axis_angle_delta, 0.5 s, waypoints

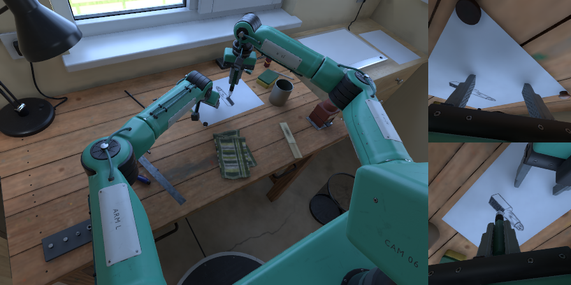R 728 -296 104, 0 0 -100, 51 86 0, 14. L 737 -194 18, 35 -44 -82, 79 62 0, 79. Base. Camera 158 205 699, 46 -39 -80, -48 -87 14

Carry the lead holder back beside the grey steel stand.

right position: -0.1 0.9 -0.6; rotation: -0.89 -0.11 -0.44 0.3; gripper: 0.0
left position: 0.0 0.2 -0.5; rotation: 0.48 0.46 0.74 0.7; gripper: 8.0
base: 0.0 0.0 0.0
